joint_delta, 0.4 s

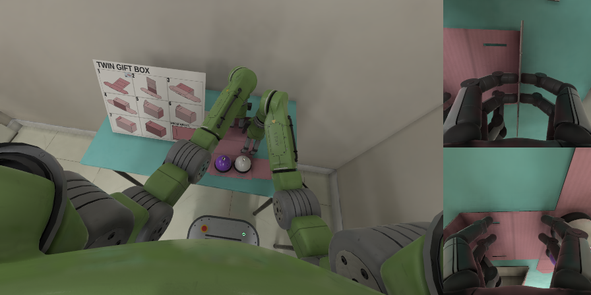R joints -13 -12 61 59 143 133 -33, 484 -53 840, -1 20 -98, -100 -1 1, 80, tips 18 -48 146, 18 48 146, -18 47 146, -18 -47 147. L joints -23 13 52 38 40 -122 -116, 573 3 854, 8 0 -100, 100 0 8, 0, tips 18 10 126, 18 -5 124, -18 -5 125, -18 10 125. Torso joints 690. Base. Camera 95 8 1517, 45 6 -89, 13 -99 0

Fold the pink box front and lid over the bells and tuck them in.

R502495486512517479511497t500500501i500498501m500500500r500500500 L508543480459523487502500t500496500i500506499m500506499r500493499 B500500500
